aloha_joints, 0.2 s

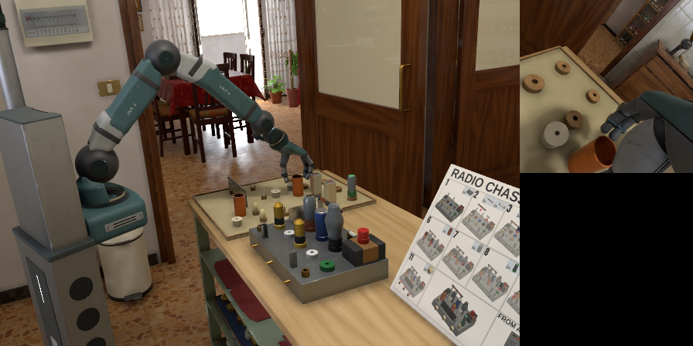R joints 21 34 101 8 0, 636 -201 892, 0 0 -100, 94 -35 0, 56, tips 15 12 124, 21 82 125, 4 83 125. Torso joints 582. Base. Camera -462 -1239 1422, 64 70 -32, 72 -69 -8
[0.360, 0.593, 1.764, 0.143, 0.000, 0.58, 0.015, 0.012, 0.124, 0.021, 0.082, 0.125, 0.004, 0.083, 0.125, 0.582, 0.000, 0.000, 0.000]

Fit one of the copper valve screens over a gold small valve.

[0.361, 0.594, 1.763, 0.143, -0.001, 0.50, 0.015, 0.018, 0.124, 0.021, 0.077, 0.125, 0.004, 0.078, 0.125, 0.582, 0.000, 0.000, 0.000]
